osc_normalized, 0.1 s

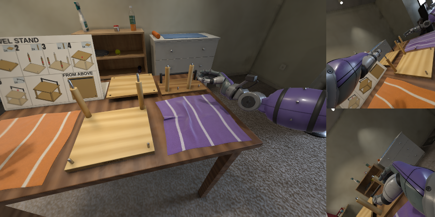R 684 -291 121, 57 83 0, 82 -56 1, 47, tips 15 15 125, 22 78 125, 4 77 126, -13 78 122. L 466 379 204, 29 -24 -93, -71 59 -38, 29, tips 56 -104 74, 27 -143 97, 5 -153 102, -17 -145 98. Base. Head -12 40. Camera 226 -18 351, 75 -16 -64, -21 -98 0

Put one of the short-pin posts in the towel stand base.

[0.072, -0.060, -0.010, -0.010, -0.022, -0.061, 0.01, 0.000, 0.000, 0.000, 0.000, 0.000, 0.000, 0.000, 0.000, 0.000, 0.000, 0.000, 0.000, 0.000, 0.000, 0.000, 0.000, 0.000, 0.000, 0.39, 0.000, 0.000, 0.000, 0.000, 0.000, 0.000, 0.000, 0.000, 0.000, 0.000, 0.000, 0.000, 0.000, 0.000, 0.000, 0.000, 0.000]
